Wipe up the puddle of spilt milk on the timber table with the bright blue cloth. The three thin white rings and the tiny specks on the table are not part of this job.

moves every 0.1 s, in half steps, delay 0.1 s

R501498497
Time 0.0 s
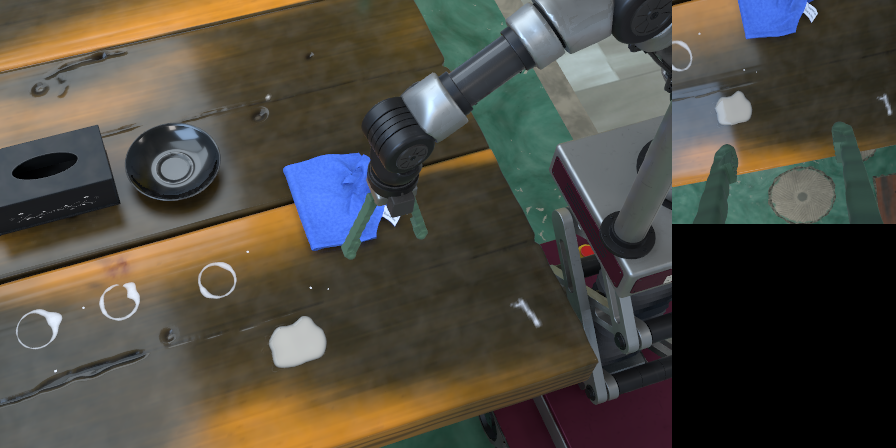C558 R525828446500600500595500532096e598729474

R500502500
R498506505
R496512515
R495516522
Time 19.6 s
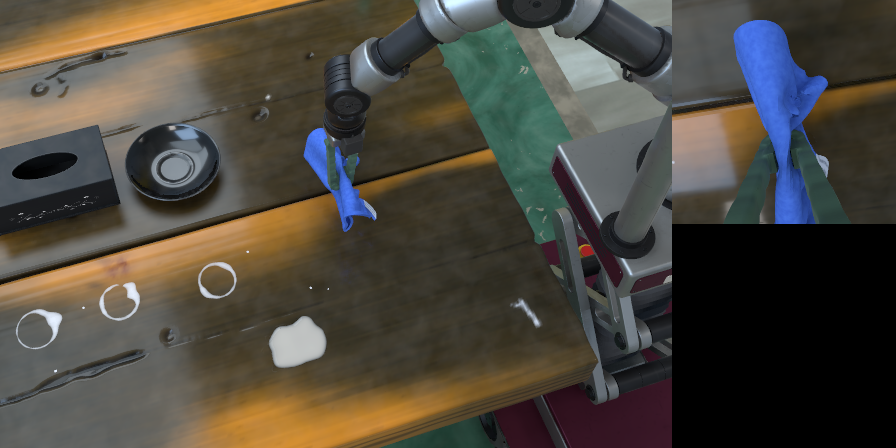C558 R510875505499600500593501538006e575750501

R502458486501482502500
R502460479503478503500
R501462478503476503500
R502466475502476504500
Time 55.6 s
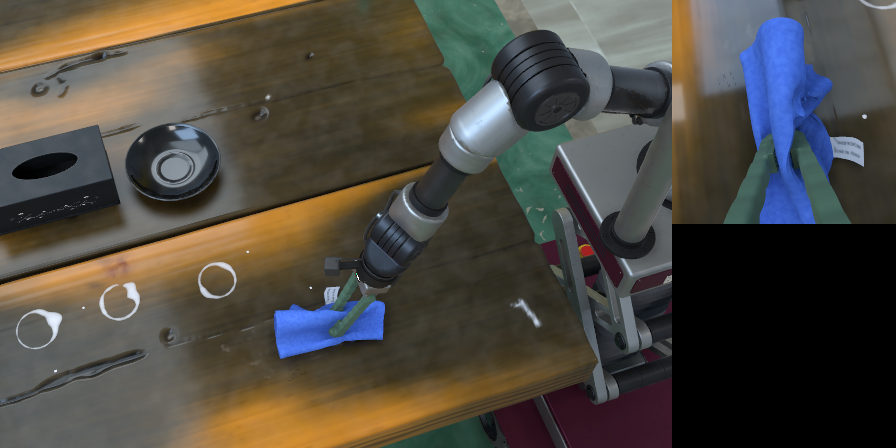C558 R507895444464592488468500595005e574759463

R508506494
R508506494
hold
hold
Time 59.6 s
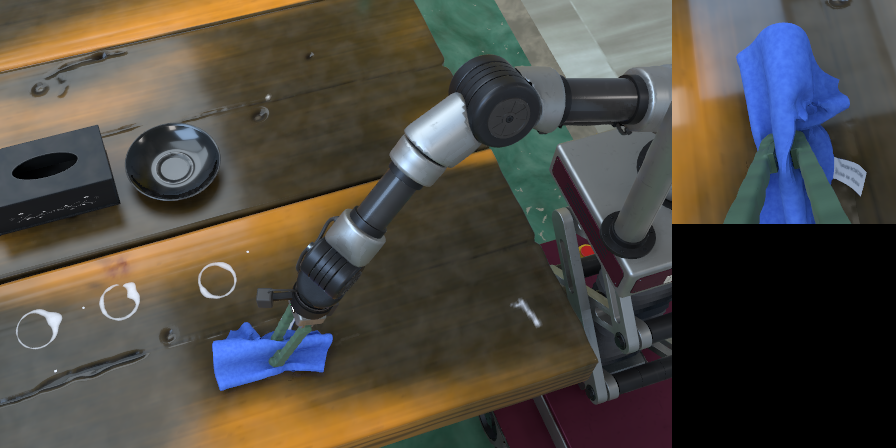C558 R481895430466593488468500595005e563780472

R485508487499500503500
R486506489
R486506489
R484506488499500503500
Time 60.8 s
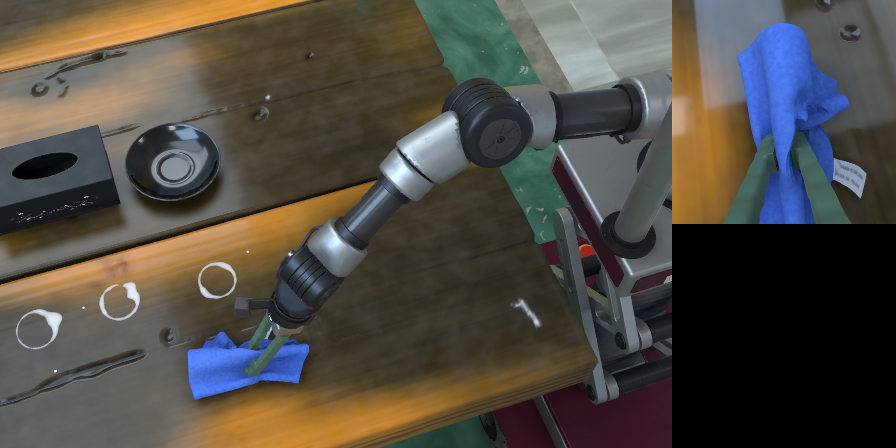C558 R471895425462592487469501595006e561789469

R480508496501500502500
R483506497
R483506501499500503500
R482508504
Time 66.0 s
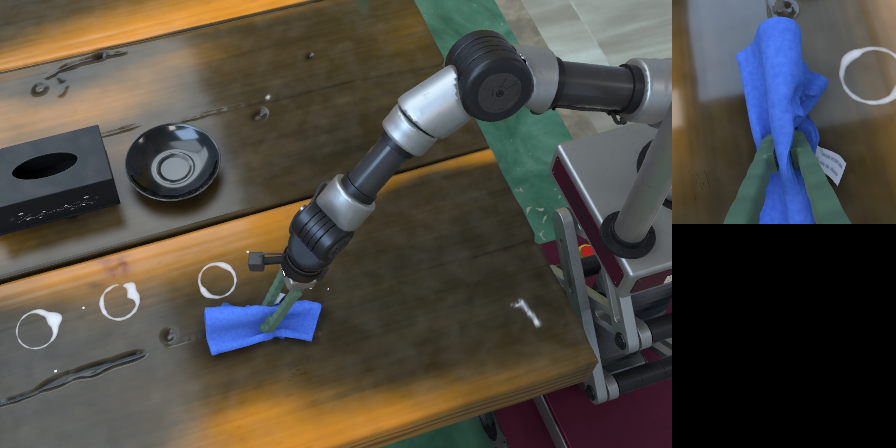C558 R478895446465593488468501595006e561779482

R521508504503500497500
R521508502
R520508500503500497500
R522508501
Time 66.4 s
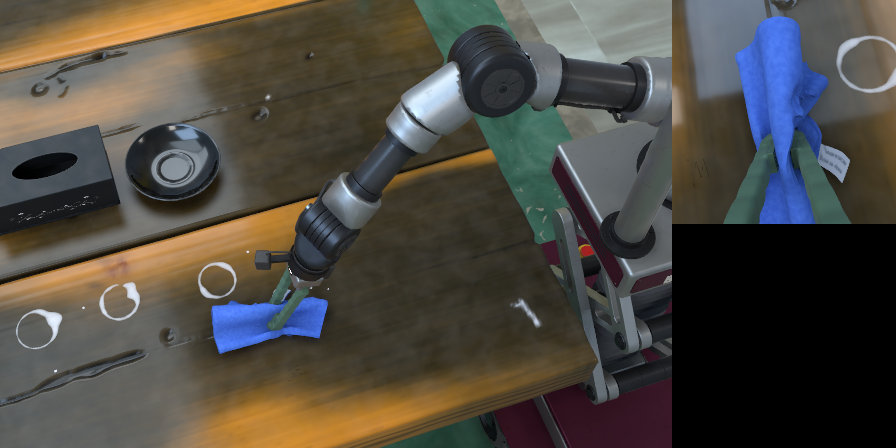C558 R481895447466593488468500595005e562776482

R521508502502500495500
R521508502
R521508502
R522508501
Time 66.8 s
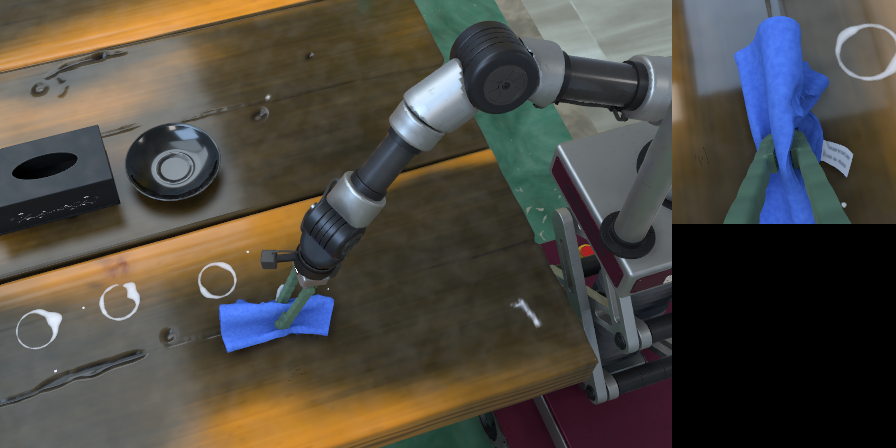C558 R484895447468594489468500595005e563774482

R521508502503500497500
R520508500502500495500
R522508499
R522508499
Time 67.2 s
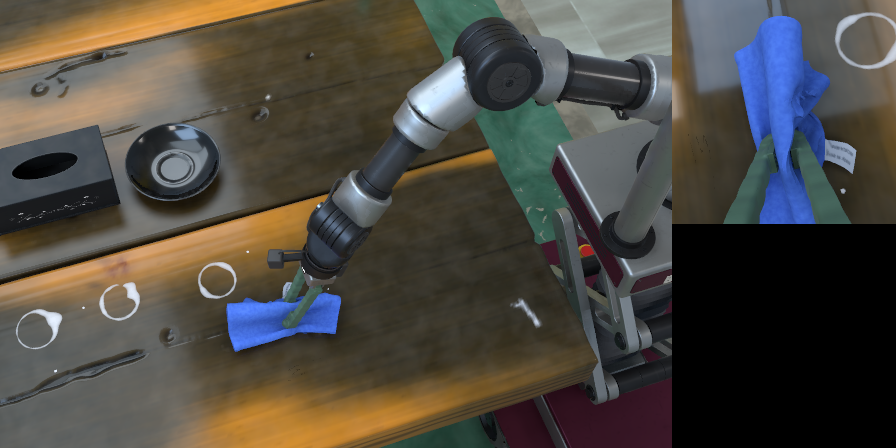C558 R488895448469594489468501595005e564772482

R522508499503500497500
R522508499
R522508499
R522508499502500495500
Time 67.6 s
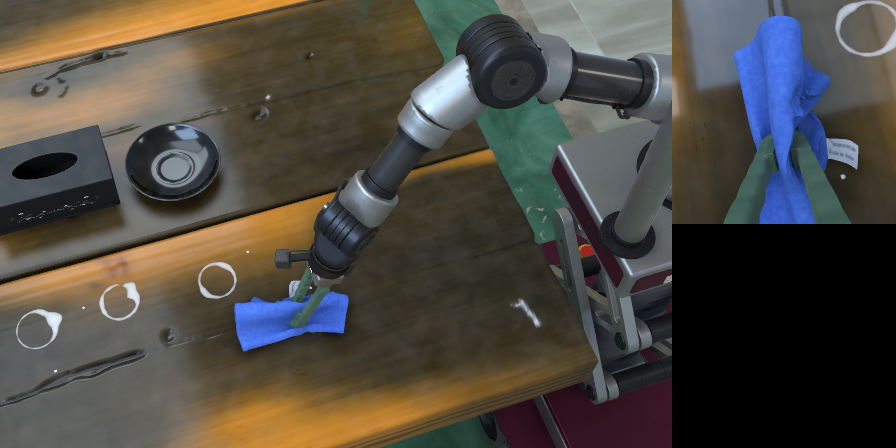C558 R491895448470595490469500595005e564770481

R522508499
R522508499
R522508499
R522508499503498497500
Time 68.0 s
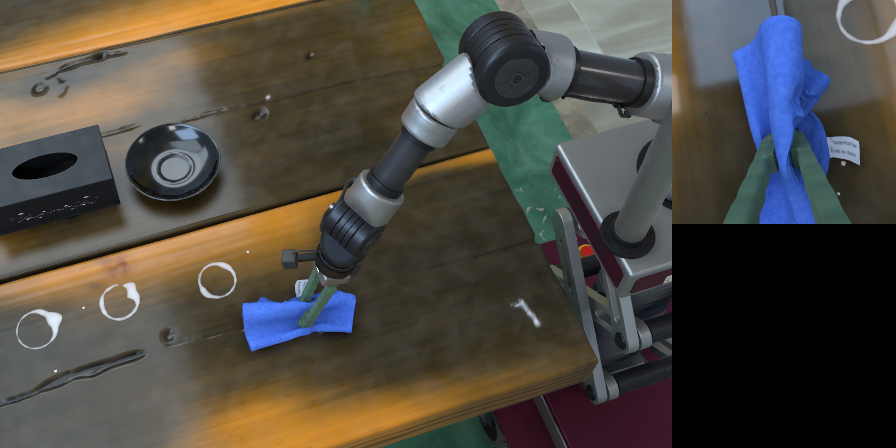C558 R494895448471595490469501595005e565768481

R521508497502498495500
R521508497
R522508499503500497500
R523508496503500497500
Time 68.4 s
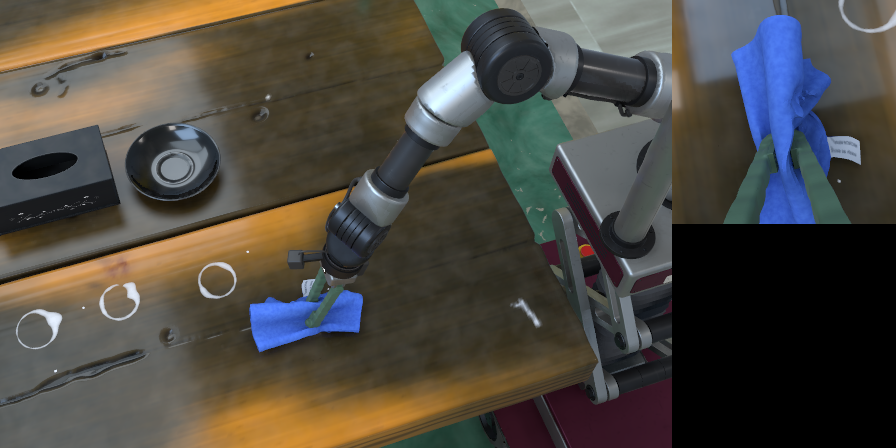C558 R497895448473596490468501595005e566767481

R523508496
R521508497500500496500
R521508497502500495500
R521506497
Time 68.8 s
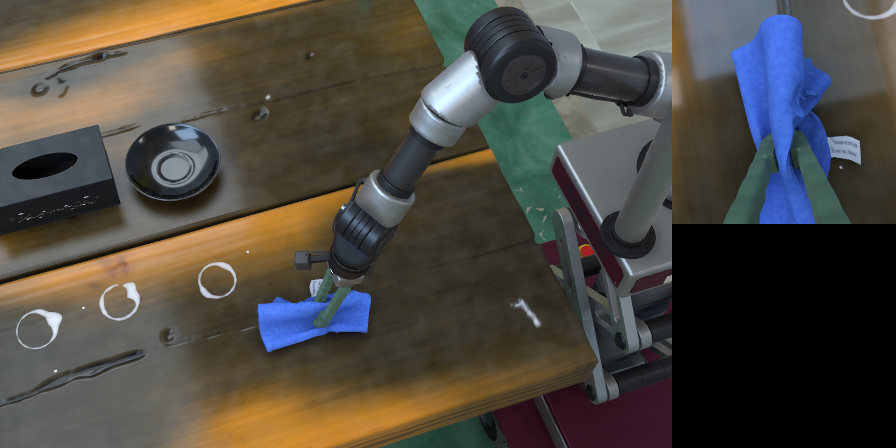C558 R501895448474596491468501595005e567765480

R523506496
R522508495501500497500
R518508492503500497500
R517506490
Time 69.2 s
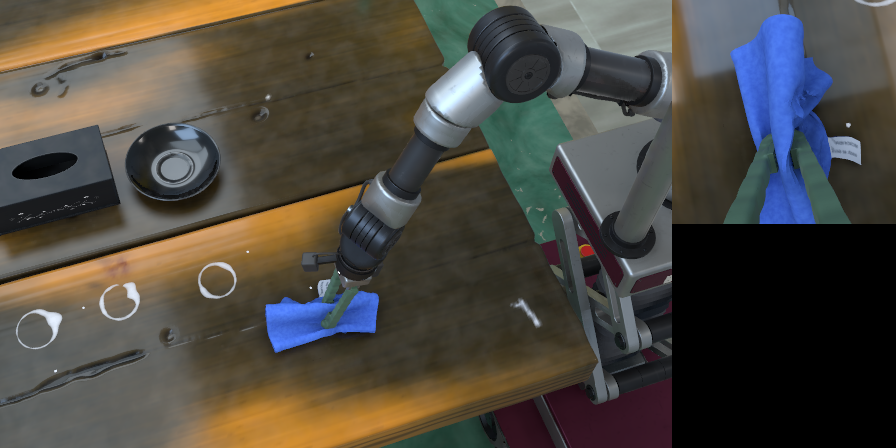C558 R504895448475597491469500595005e568764479

R518508487501500497500
R518508487500500496500
R518506487
R515506489
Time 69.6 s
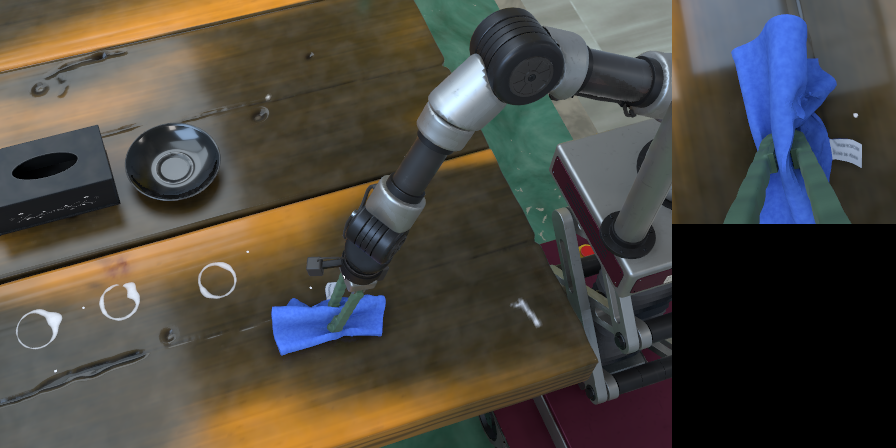C558 R507895446477597492469501595005e568763477

hold
hold
hold
hold
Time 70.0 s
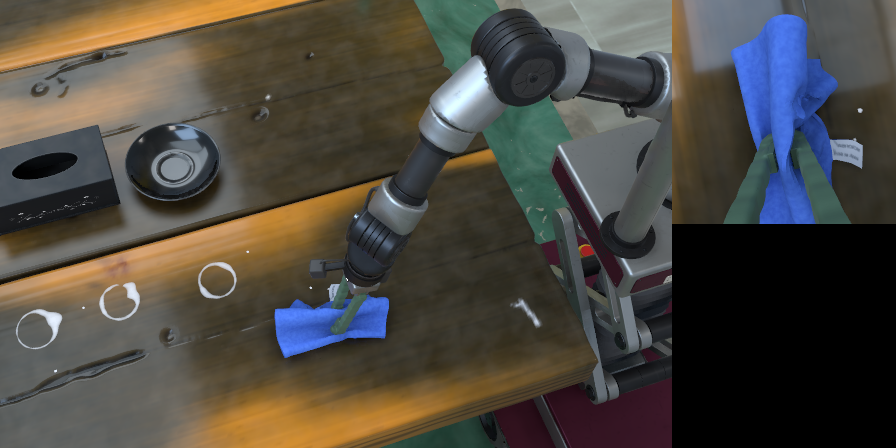C558 R508895445478597492469501595005e569763476

hold
R505506491
R506506484
R506506480
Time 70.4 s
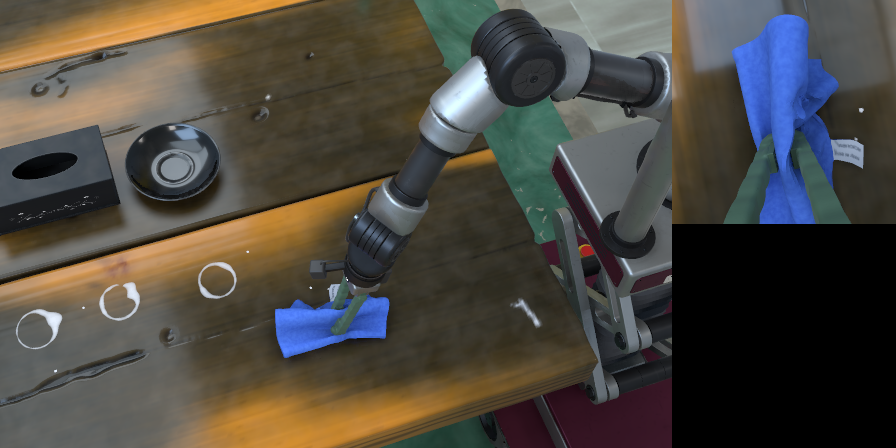C558 R508895444478597492469501595005e569763476

R504506479
R502506479
R498506481
R493506485
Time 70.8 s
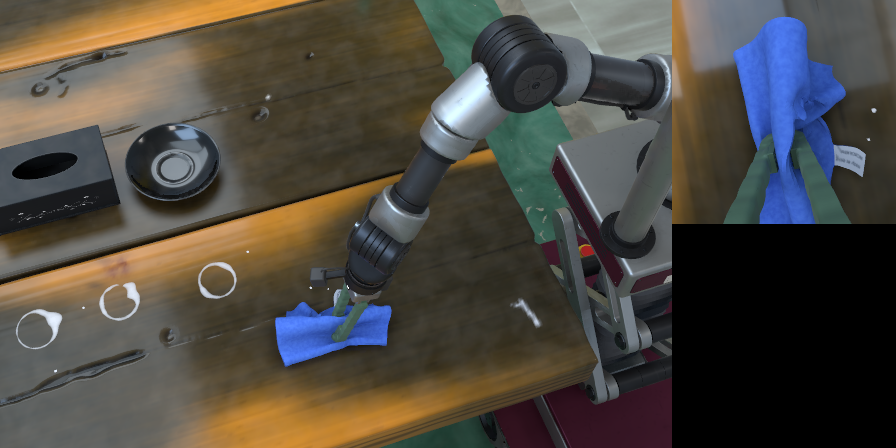C558 R508895441478597492469500595005e569763474

R492506486
R489506485
R487506486
R486506489
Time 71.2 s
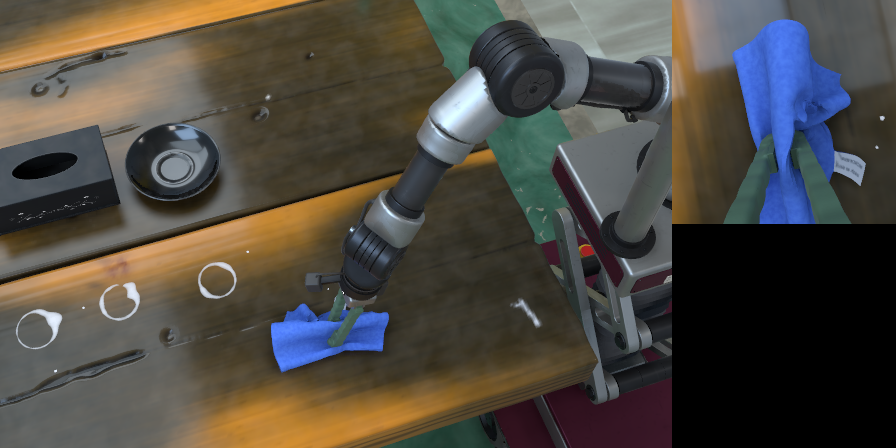C558 R506895439478597492469500595005e568765473

R483506492
R482506495
R483506497502500499500
R483506497
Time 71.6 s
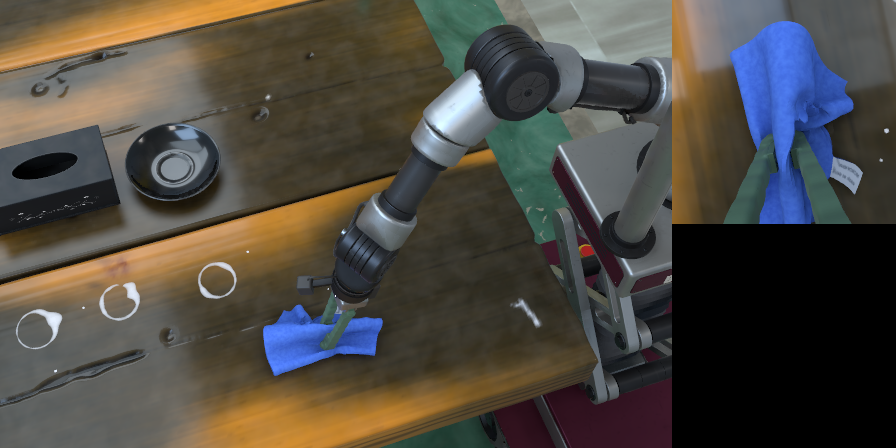C558 R503895438478597492469501595006e567767474

R485506496
R482506495
R483506497
R484506498
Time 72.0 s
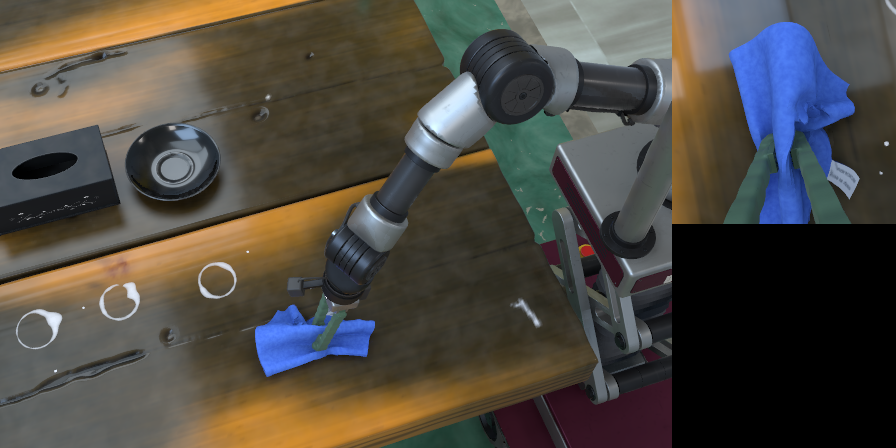C558 R500895437479597493468500595006e566770474

R484506498
R483506501
R483506501
R483506501
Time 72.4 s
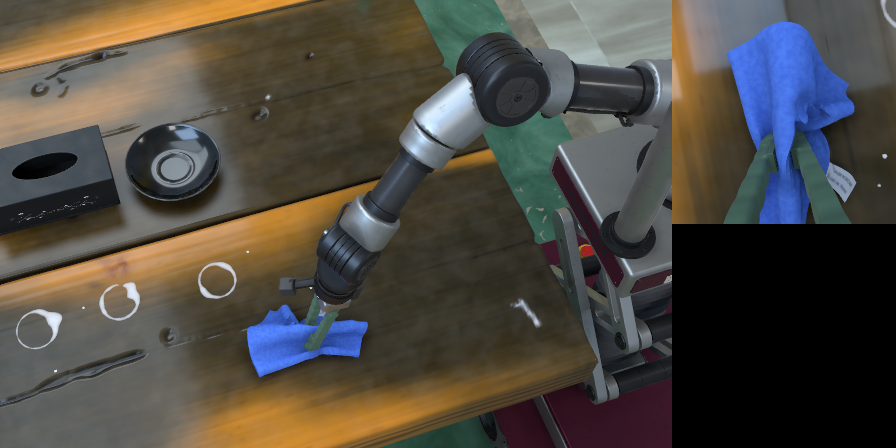C558 R497895437479597493468500595006e565772475

R484506503
R484506503
R484506503
R485506507
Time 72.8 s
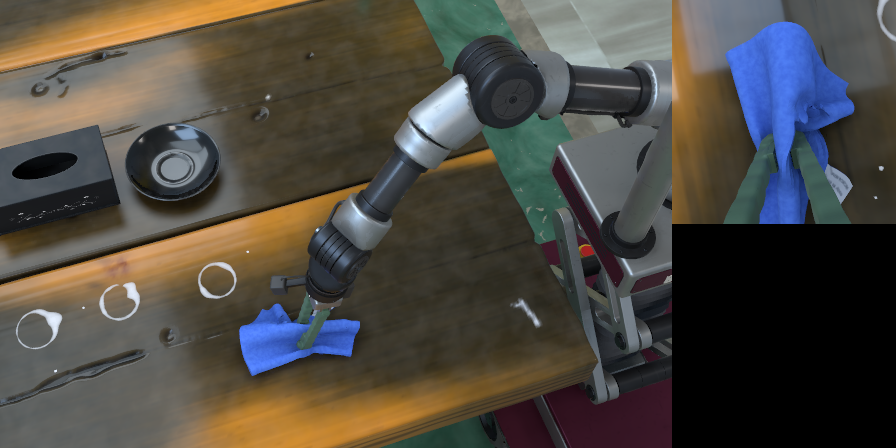C558 R493895438479597492468501595006e564775476

R487506510
R490506511
R491506513
R491506513
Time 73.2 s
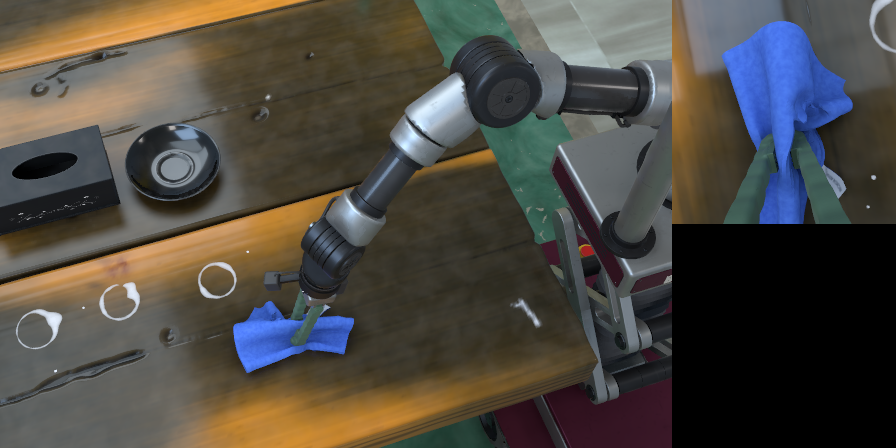C558 R491895440479597492468501595006e563776477

R491506515
R496506515
R502506514
R507506516
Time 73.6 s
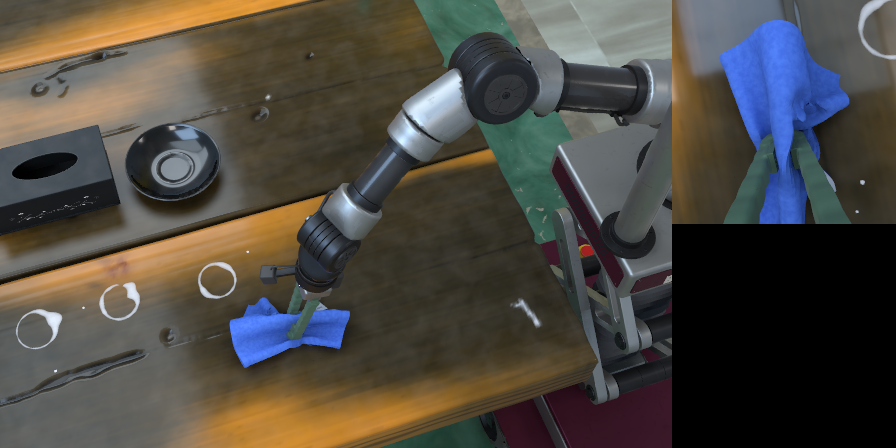C558 R489895443478597492469501595006e562777479

R508506518
R509506516
R510506513
R514508511
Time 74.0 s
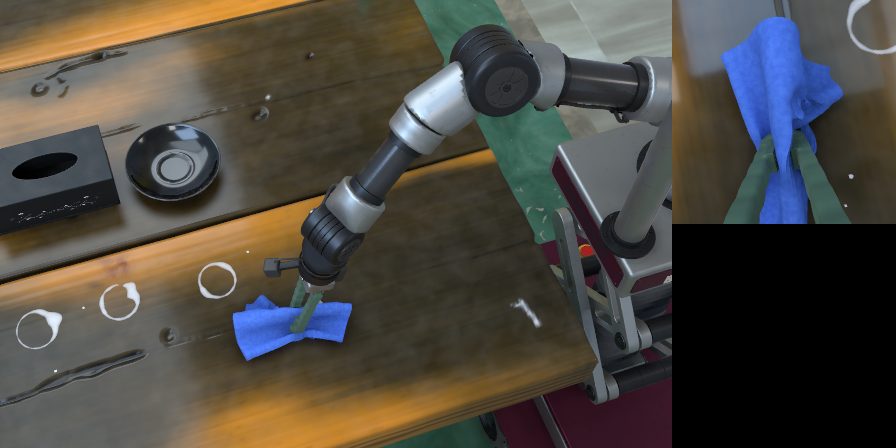C558 R491895446478597492469501595006e563775481

R518508510
R519506507
R520506506
R520508506
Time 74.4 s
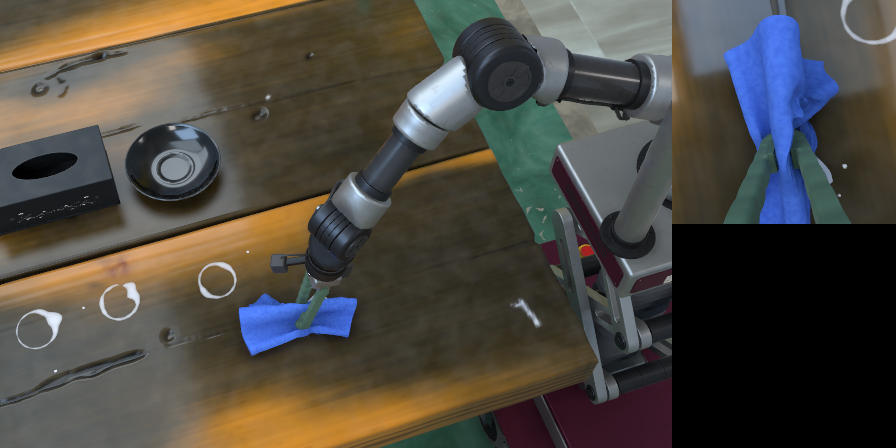C558 R493895448478597492469500595006e564772482

R520508504
R519506503
R520506500
R521508497
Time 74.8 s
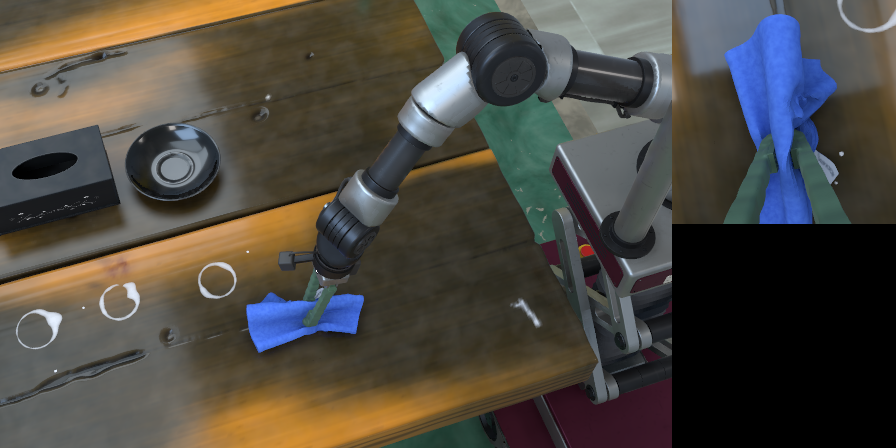C558 R496895449478597492469500595005e565770482

R521508497
R522506499
R522506499
R521508497
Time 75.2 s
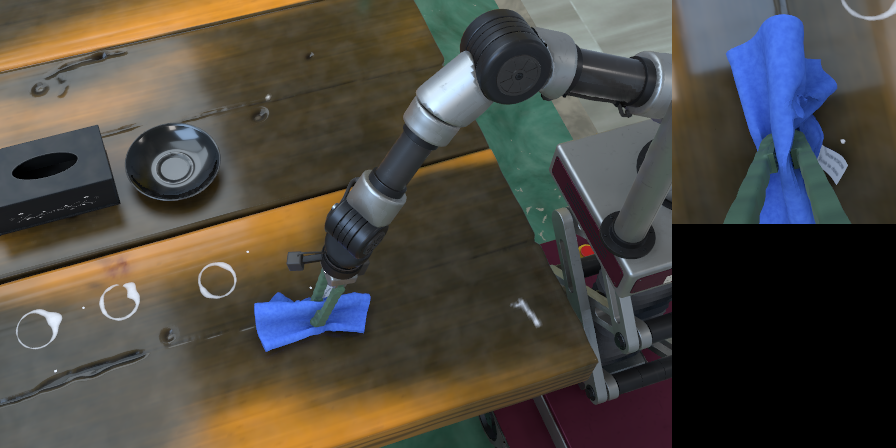C558 R500895449478597492469500595005e566767481

R520508495
R516506497
hold
hold
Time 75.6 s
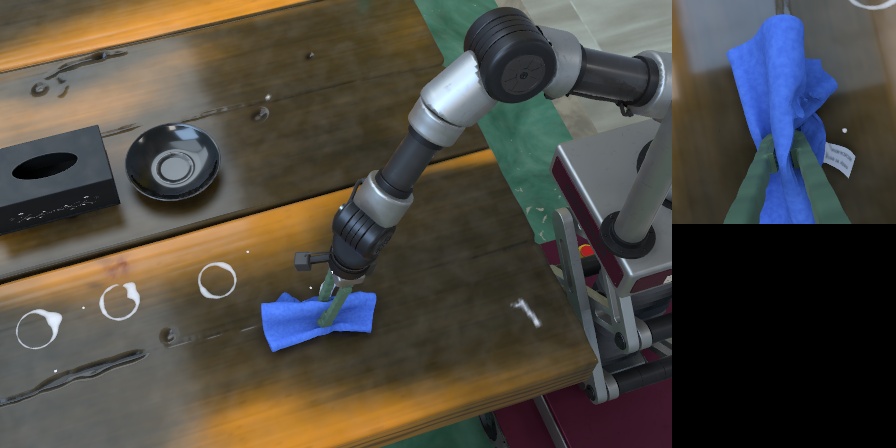C558 R502895448478597492469500595005e567765480

hold
R505504498
R505502498
R505496498
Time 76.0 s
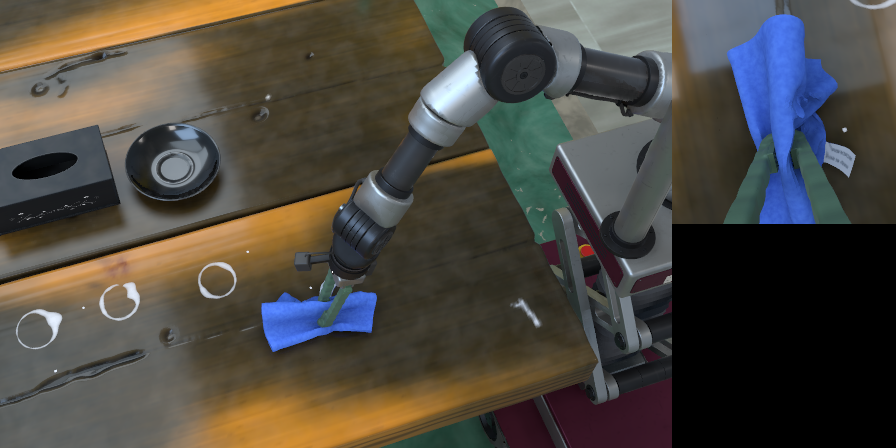C558 R502895448478597492469500595005e567765480

R504488498
R502480499
R500474500
R501470502
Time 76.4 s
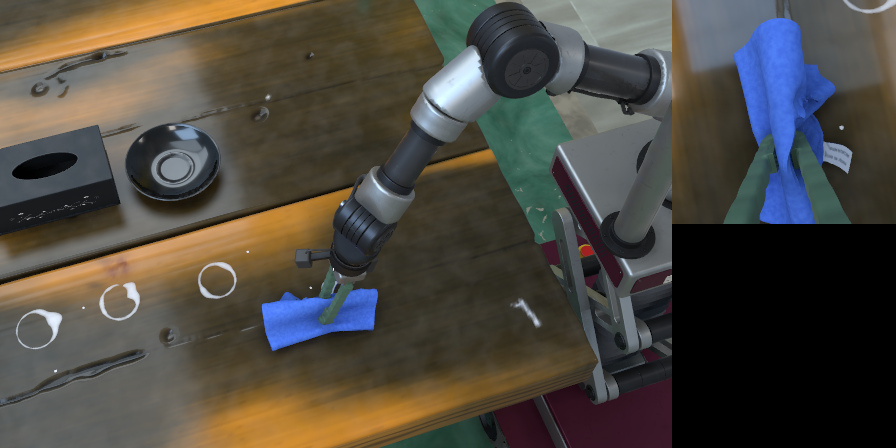C558 R503892449478597493469500595005e568764481

R501468502
R504464505
R506464508500502500500
R505464511499506498500
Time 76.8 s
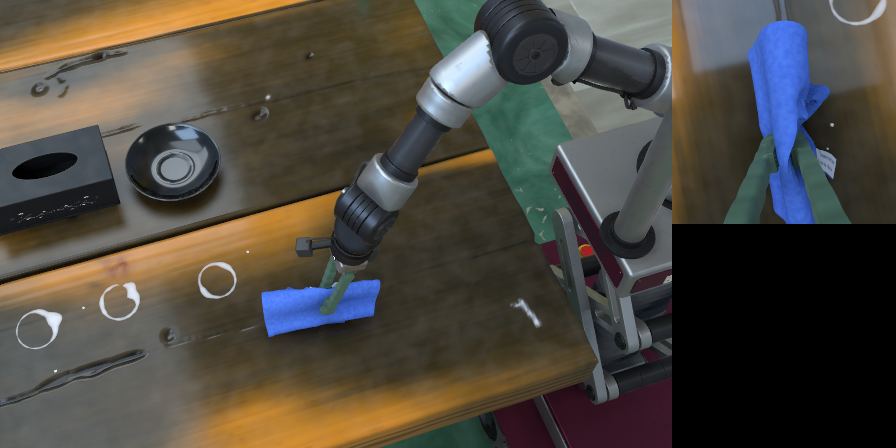C558 R503884450478597493469500595005e570759483

R504464514499510498500
R504464518499514498500
R505466522500516496500
R506470524500518496500
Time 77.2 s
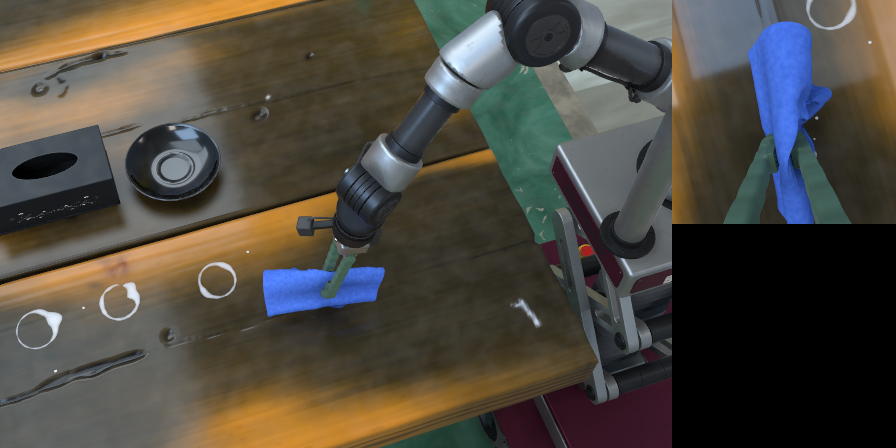C558 R504876454479598494477501597005e573753485

R507470525498520496500
R507470530498522496500
R507472536498524496500
R509478540498526496500
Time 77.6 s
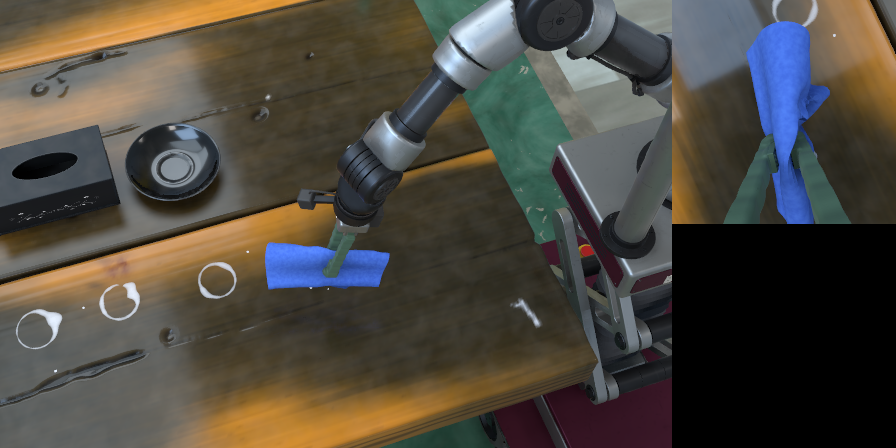C558 R505870461480598496493503600005e576748488

R510480542500528496500
R508482542499530494500
R508486542498532495500
R509488544498532495500
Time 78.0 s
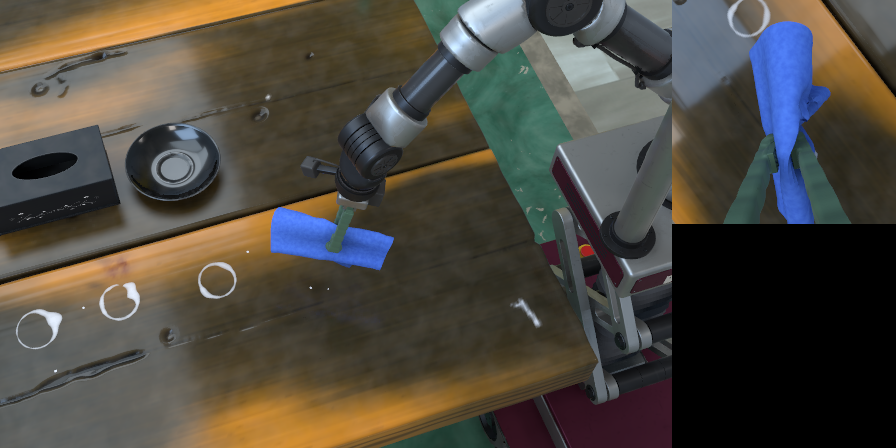C558 R507866470483599498515504599005e580744491

R510490546499532494500
R510494546499534494500
R507498545498534495500
R507502545498534496500
